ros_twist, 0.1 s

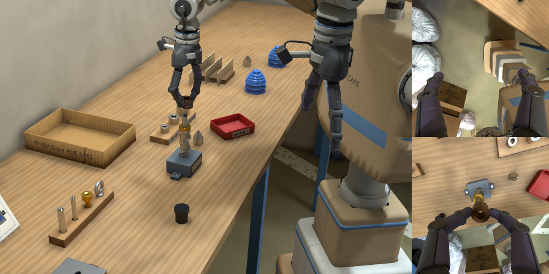R 458 -120 201, 0 0 -100, -72 -69 0, 26, tips 0 -21 146, 0 21 146. L 279 301 345, 0 0 -100, 0 -100 0, 126, tips 0 75 146, 0 -74 147. Base. Camera 595 1052 753, -14 -86 -49, -99 15 3

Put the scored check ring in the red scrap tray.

right_twist: {linear: {x: -0.141, y: -0.166, z: -0.038}, angular: {x: 0.00, y: -0.01, z: -0.59}}
right_gripper: {position: 0.011}
right_thumb: {thumb_x: 0.000, thumb_y: 0.000, thumb_z: 0.000}
right_index: {index_x: 0.000, index_y: 0.000, index_z: 0.000}
left_twist: {linear: {x: 0.000, y: -0.006, z: 0.001}, angular: {x: 0.00, y: 0.00, z: 0.00}}
left_gripper: {position: 0.126}
left_thumb: {thumb_x: 0.000, thumb_y: 0.000, thumb_z: 0.000}
left_index: {index_x: 0.000, index_y: 0.000, index_z: 0.000}
cmd_vel: {linear: {x: 0.000, y: 0.000}, angular: {z: 0.00}}
